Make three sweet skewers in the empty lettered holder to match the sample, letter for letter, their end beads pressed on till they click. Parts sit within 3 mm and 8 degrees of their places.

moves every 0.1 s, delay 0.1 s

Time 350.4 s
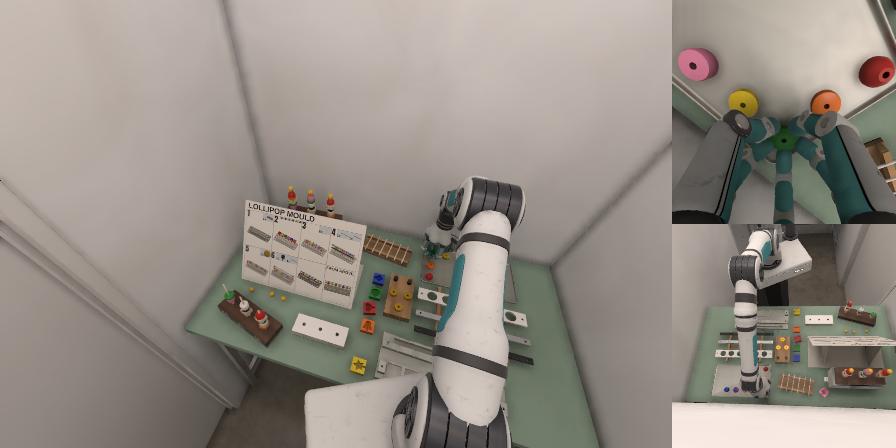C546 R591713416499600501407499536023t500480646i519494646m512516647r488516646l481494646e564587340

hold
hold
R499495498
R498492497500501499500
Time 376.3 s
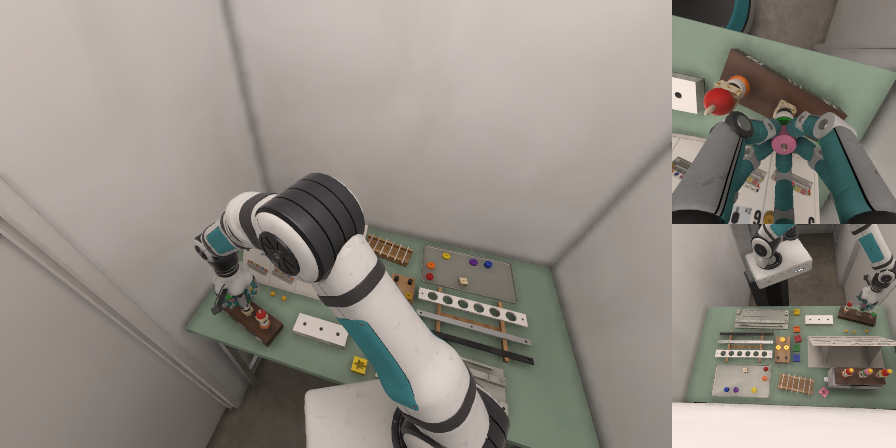C546 R426687352500600500448500585019t500482646i518494646m511514646r490514646l483494646e488560303

R501501499
hold
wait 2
Rt500506497i493502497m495494497r504494497l508502496
Rt500501500i499500500m500499500r500499500l501500500
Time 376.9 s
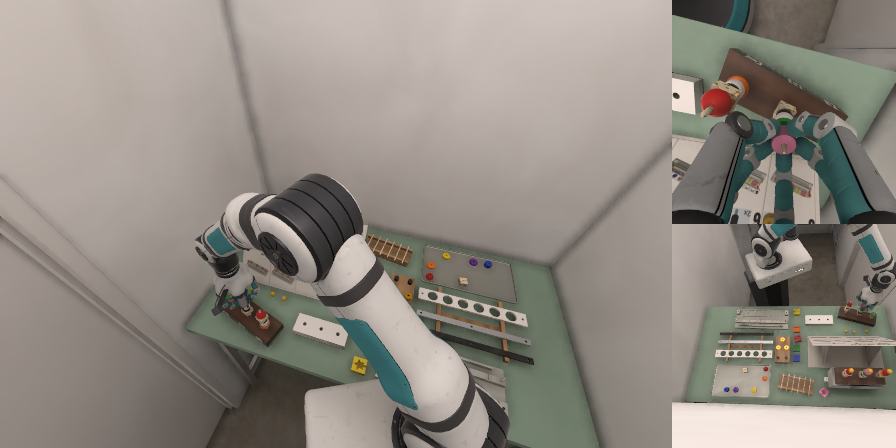C546 R426688352500600500448500585019t500482646i518494646m511514646r490514646l483494646e488560303

Rt500499500i501500500m500501500r500501500l499500500
hold
Rt500499499i501500499m500500499r500500499l500500499
Rm501501499r499501499l499500499
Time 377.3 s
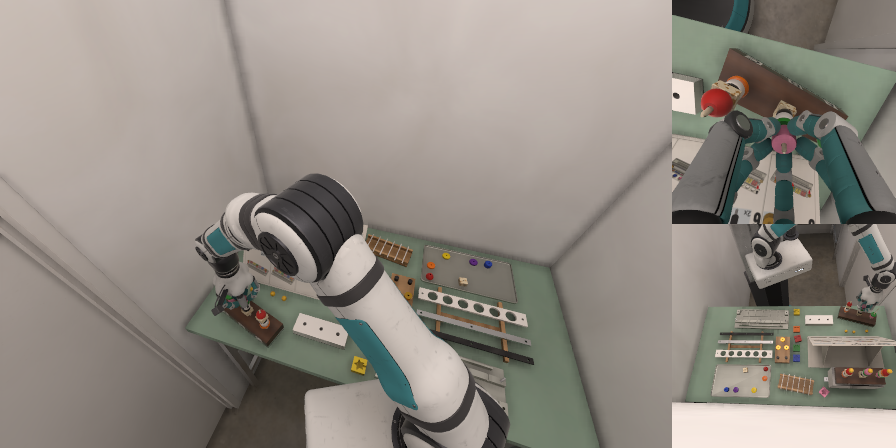C546 R426688352500600500448500585023t500480647i519494646m512516647r489516647l481494647e488560303

Rt500495499i505498499m503504499r497504499l495498499
Rt500494500i506498500m504506500r495506500l493498500
Rm503505500r496505500l495498500
Rt500498501i502499501m501502501r498503501
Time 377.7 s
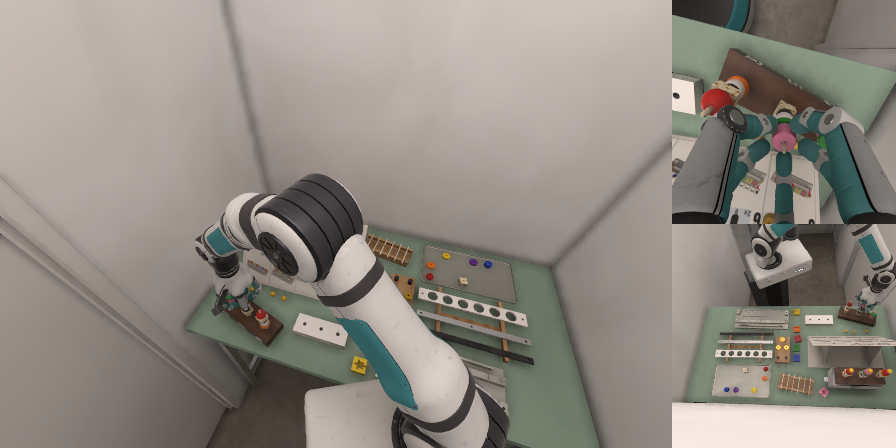C546 R426688352500600500448500585035t500474646i524492646m515520646r485520646l476492646e488560303

R501497499
R501493499
R501486499
R501478499
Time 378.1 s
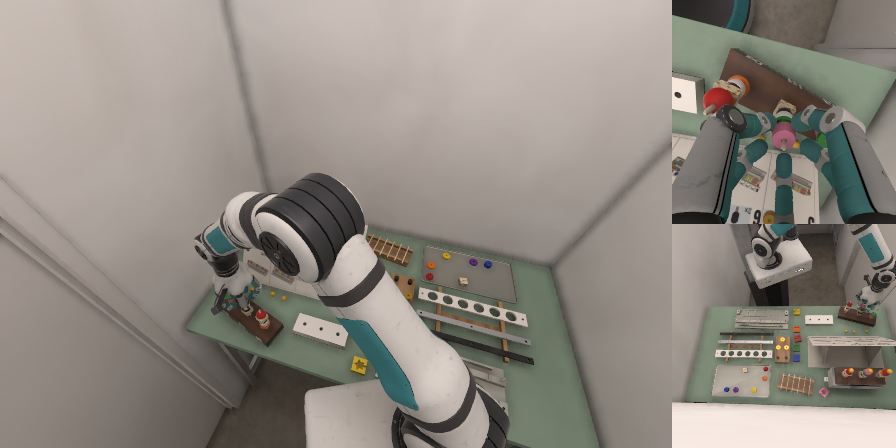C546 R426685352500600500448500585036t500474647i525492646m515521647r484522647l475492646e489559302

R501475500
R501477499
R501484499
R501492499
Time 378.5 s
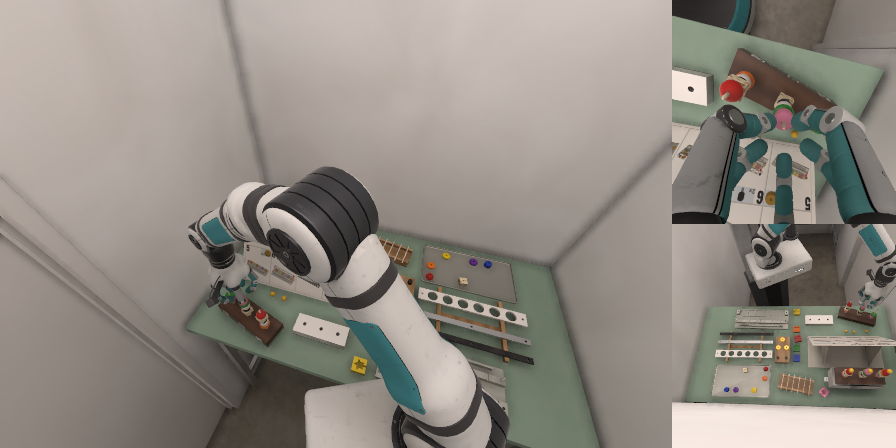C546 R426677352500600500448500585036t500474647i525492646m515521647r484522647l475492646e492556300

hold
hold
hold
R506499498t500499500i501500500m501501500l499500501
R511499498
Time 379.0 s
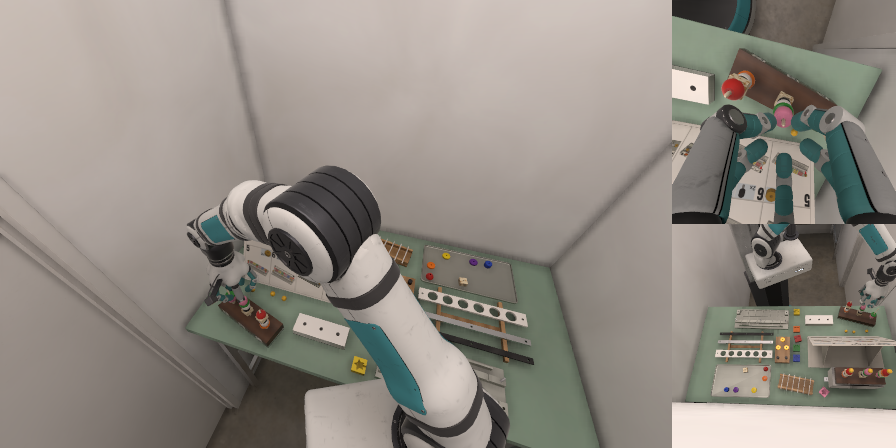C546 R426676352500600500448500585036t500474647i525492646m515521647r484522647l475492646e493555300

R519499497
R526500496500499500500
R535499495
R543499494500498500500
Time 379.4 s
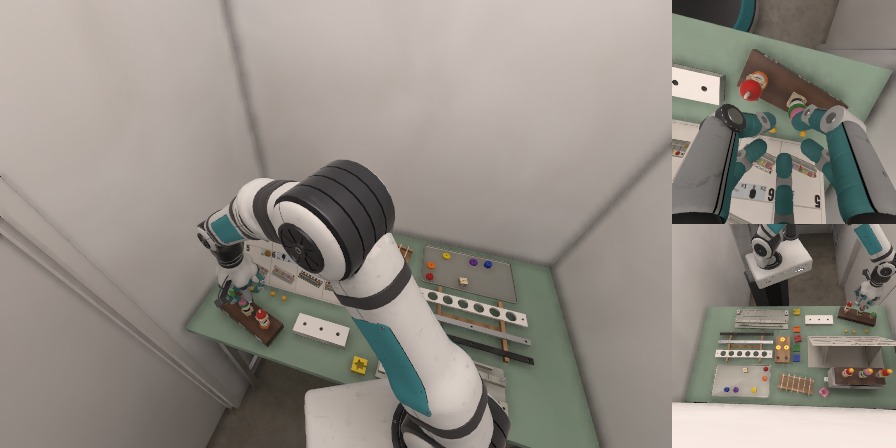C546 R434676351500600500447500585037t500473647i525492647m516522647r484522647l474492647e498551298

R550498493
R553498492500498500500
R554499491
R554499491500498499500
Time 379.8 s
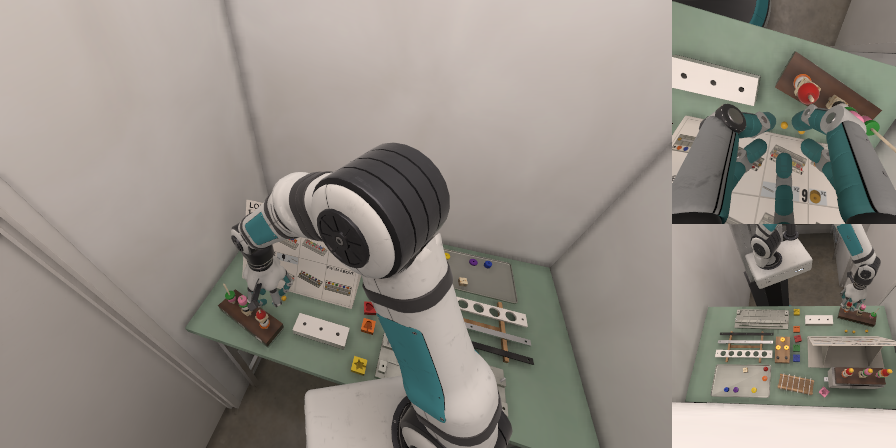C546 R455676348499600500445499584037t500473647i526492647m516522647r484522647l474492647e510544293

R555499492500498499500
R555499493500498499500
R554499494500498499500
R554500496500497500500
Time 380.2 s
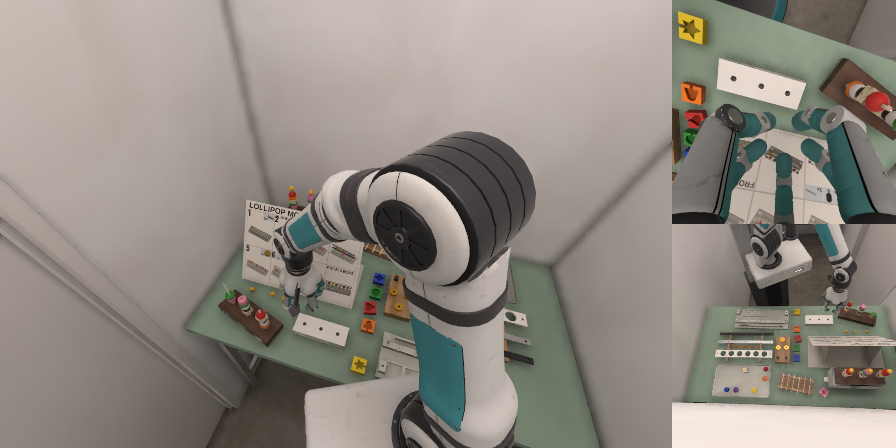C546 R478676345499600500443500582037t500473647i526492647m516522647r484522647l474492647e521539288

R555501499
R555501503500498499500
R553502506500498499500
R552503508501498499500
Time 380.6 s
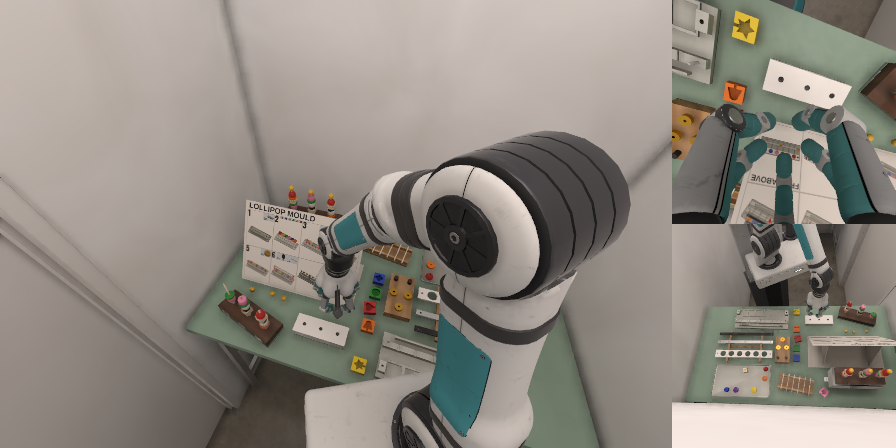C546 R501677345499600500440500580037t500473647i526492647m516522647r484522647l474492647e529537284

R552504511501498499500
R552505514500498499500
R552506517500498499500
R552507519500498499500
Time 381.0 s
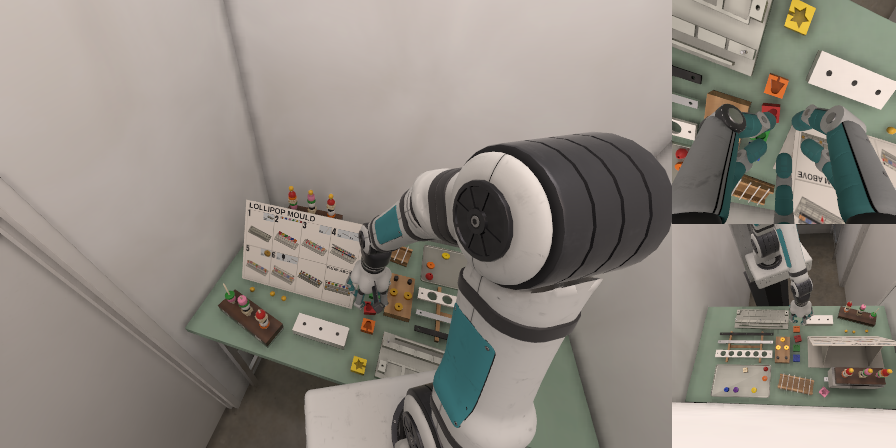C546 R526679351499600500437499578037t500473647i526492647m516522647r484522647l474492647e534537288

R551508520500498499500
R550508520500498499500
R550508521501498499500
R551508521501498499500
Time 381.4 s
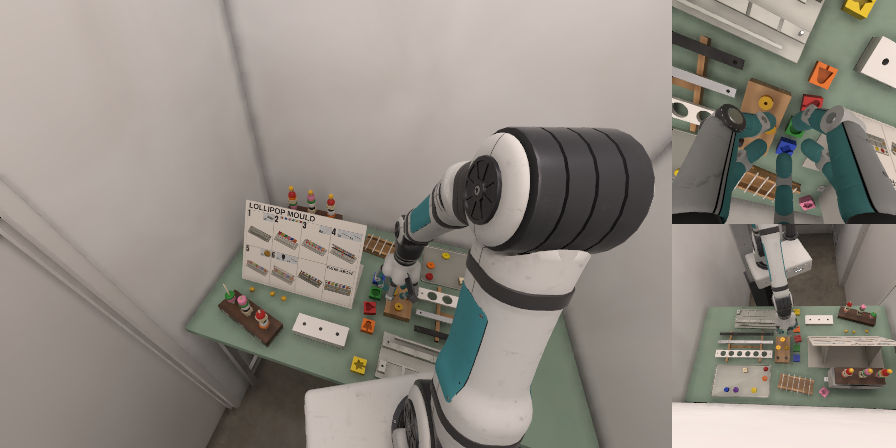C546 R544683358499600500435499576037t500473647i526492647m516522647r484522647l474492647e540540297

R551508521501498499500
R550508521500498499500
R550509521500498499500
R549510520500498499500
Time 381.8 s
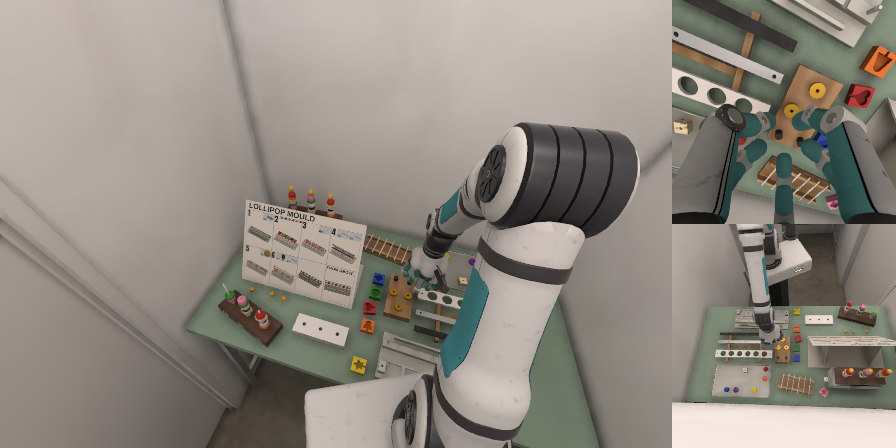C546 R566686367499600500433499574037t500473647i526492647m516522647r484522647l474492647e550546306

R549510519501498499500
R548509519501498499500
R547509518501498499500
R546509517500498499500
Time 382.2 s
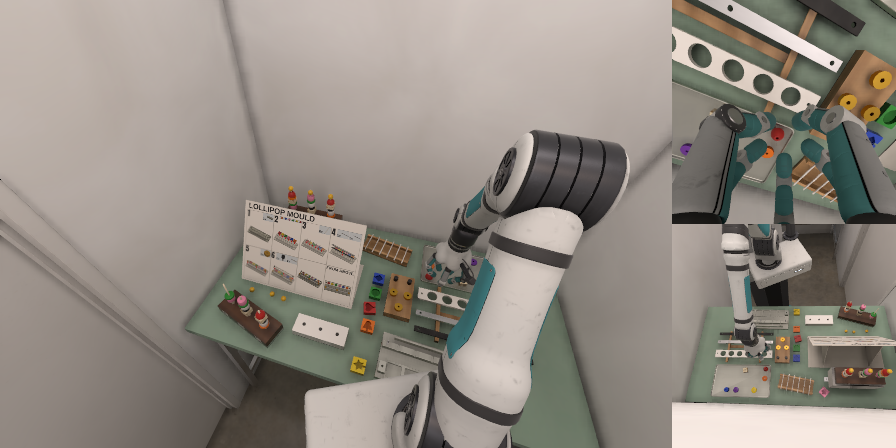C546 R586691375499600500430499572037t500473647i526492647m516522647r484522647l474492647e560553314

R543509516500498499500
R539510515
R532514513501499499500
R525518511
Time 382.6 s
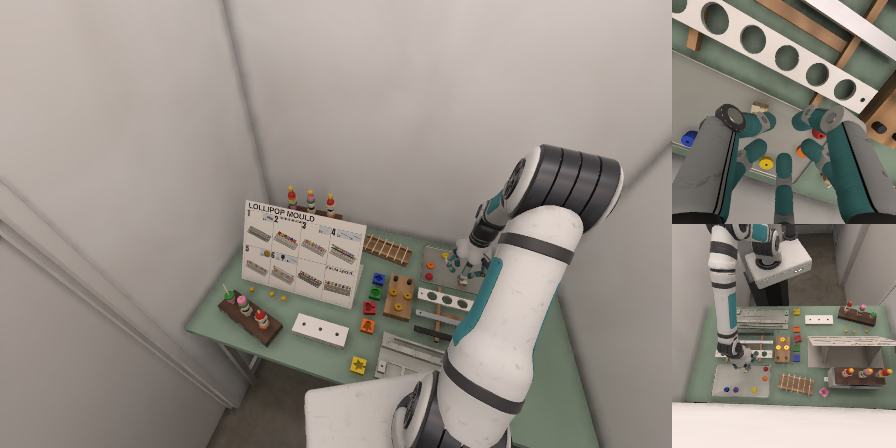C546 R604696382499600500429500570037t500473647i526492647m516522647r484522647l474492647e569562320

R516522507
R508524504
R503522502
R501519501
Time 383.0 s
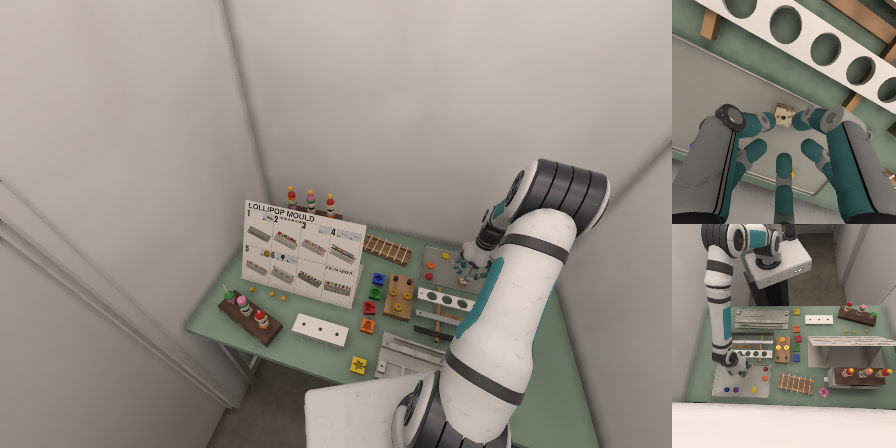C546 R610706385500600500428500570037t500473647i526492647m516522647r484522647l474492647e573570325

R501515500
R500512499500499500500
R500508499
R500505499
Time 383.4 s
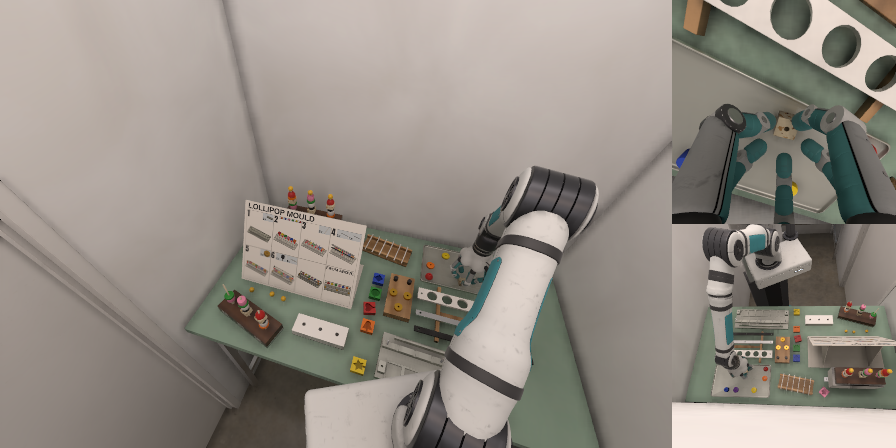C546 R611712385500600500428500569037t500473647i526492647m516522647r484522647l474492647e575574327

hold
hold
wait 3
R498499499
hold
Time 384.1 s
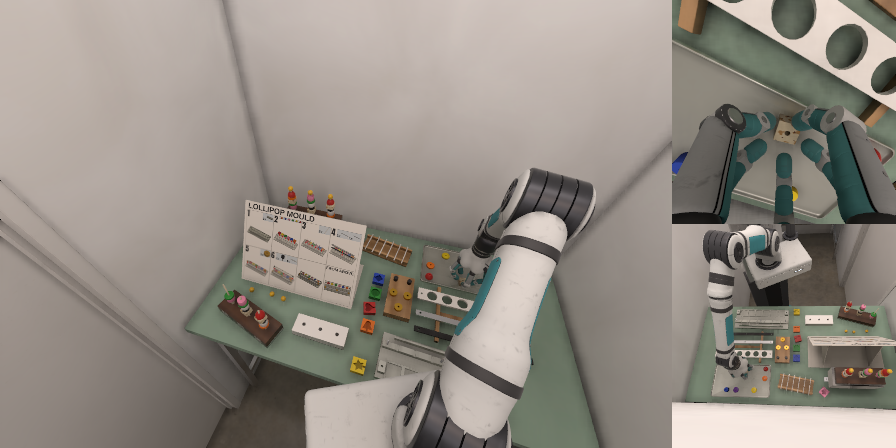C546 R611713385500600500428500569037t500473647i526492647m516522647r484522647l474492647e575574327

R498499499
hold
hold
R500501499
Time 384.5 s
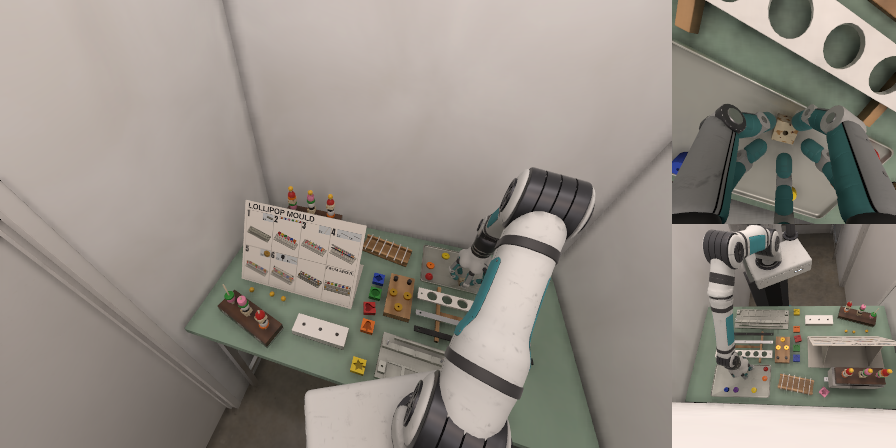C546 R610713385500600500428500569037t500473647i526492647m516522647r484522647l474492647e575574327

R500503499
R500505498
R500506498
R500506499
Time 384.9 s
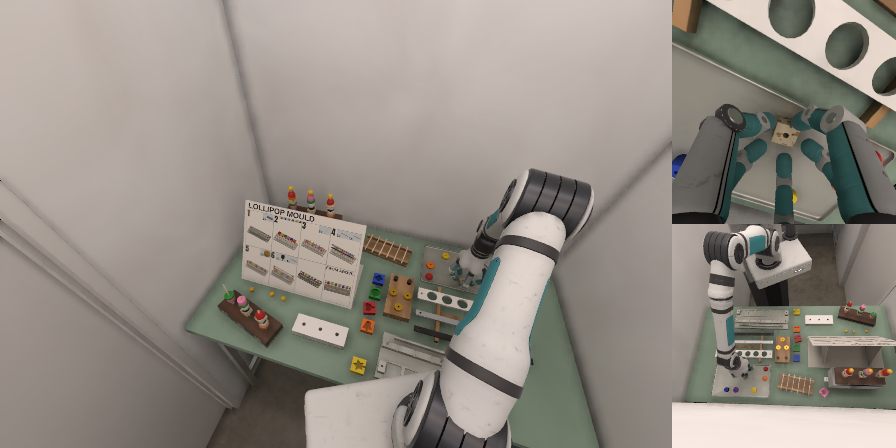C546 R610715385500600500428500569037t500473647i526492647m516522647r484522647l474492647e575576328

R500504499
hold
hold
hold
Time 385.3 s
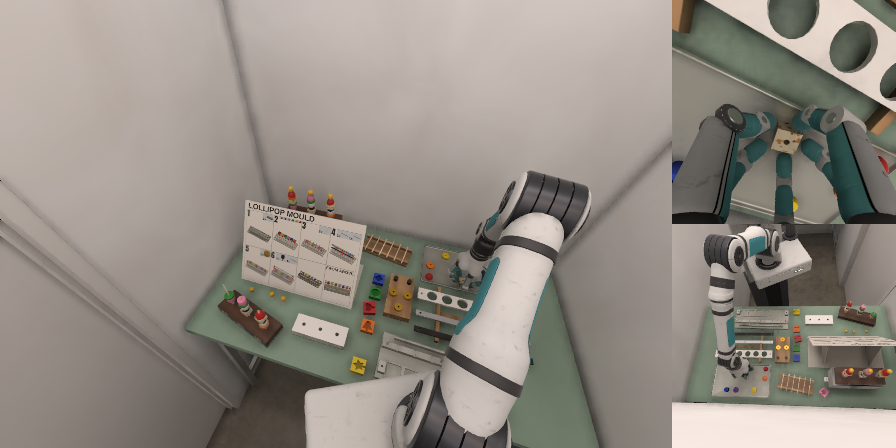C546 R611717385500600500428500569037t500473647i526492647m516522647r484522647l474492647e576577328

Rt500504500i497501500m498497500r502497500l504501500
Rt500506500i495502500m497496500r503495500l506502500
Rm497496500
Rt500506500i495502500m496495500r503495500l506502500
Rt500506500i495502500m496495500r504495500l506502500
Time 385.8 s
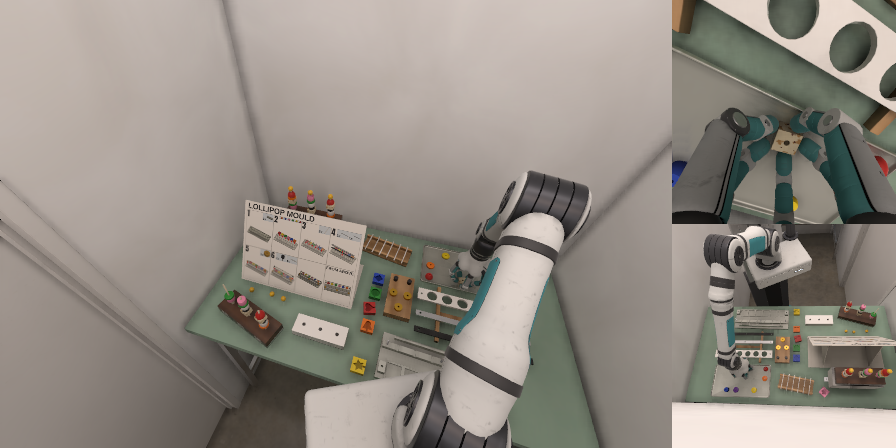C546 R611717385500600500428500569028t500478647i522493647m514518647r487517647l479493647e576577328

Rt500501499i499500499m499499499l502501499
Rt500503499i497501499m497496498r502498499l504501498
Rt500507496i491502495m494491494r505494495l510503494
Rt500511495i486504493m490487492r508489492l515505492
